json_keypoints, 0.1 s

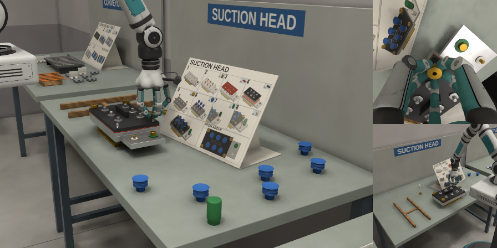R 539 -53 112, 2 -1 -100, -92 40 -2, 24, tips 0 -20 146, 18 -6 146, 12 16 146, -12 16 146, -19 -7 146. Base. Camera -116 -1279 526, 51 80 -31, 84 -54 0
{"arm": {"points": [536.6, -51.0, 232.4, 558.7, -61.4, 112.9, 518.5, -43.8, 112.0], "thumb": [0.0, -20.2, 146.1], "index": [18.4, -6.2, 146.3], "middle": [11.5, 15.8, 146.2], "ring": [-12.1, 15.9, 146.1], "little": [-19.2, -6.5, 145.8]}, "base": [0.0, 0.0, 0.000]}

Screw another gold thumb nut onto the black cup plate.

{"arm": {"points": [536.0, -50.7, 225.6, 551.5, -58.2, 105.9, 524.7, -46.5, 105.3], "thumb": [0.0, -6.3, 139.0], "index": [2.5, -0.9, 138.0], "middle": [-0.7, 1.1, 135.4], "ring": [-0.6, 1.0, 135.6], "little": [-4.1, -2.7, 137.7]}, "base": [0.0, 0.1, 0.000]}
